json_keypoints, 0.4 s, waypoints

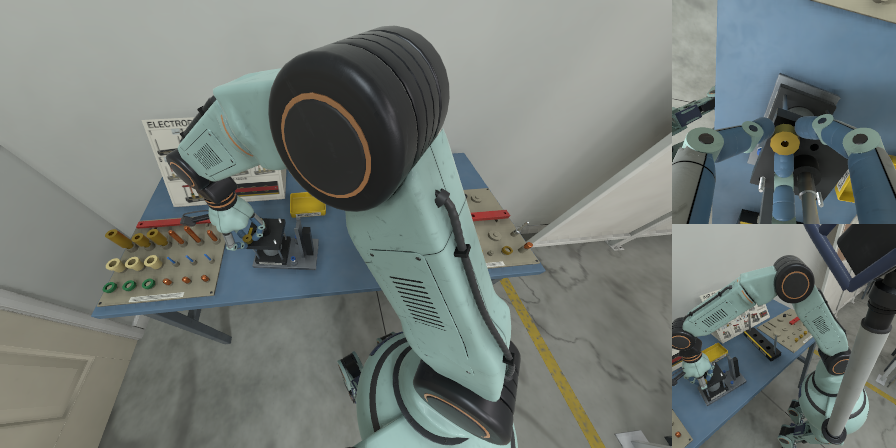R 427 270 1010, -1 0 -100, 81 -58 -1, 23, tips 0 -18 147, 17 10 147, -18 10 147. Base. Head -24 54. Camera 39 180 1520, 53 -24 -81, -41 -91 0
{"arm": {"points": [427.7, 269.6, 1130.1, 409.4, 282.4, 1010.3, 444.5, 257.2, 1010.0], "thumb": [0.0, -18.2, 146.6], "index": [17.0, 9.8, 146.8], "middle": [-18.1, 10.4, 146.9]}, "base": [0.0, 0.0, 0.000], "head": [-0.419, 0.948]}

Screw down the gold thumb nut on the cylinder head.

{"arm": {"points": [428.2, 269.7, 1130.0, 417.6, 276.9, 1010.1, 437.1, 262.9, 1009.9], "thumb": [0.0, -5.9, 141.0], "index": [1.1, 1.3, 138.4], "middle": [-1.8, 1.1, 138.7]}, "base": [0.3, -0.1, 0.000]}
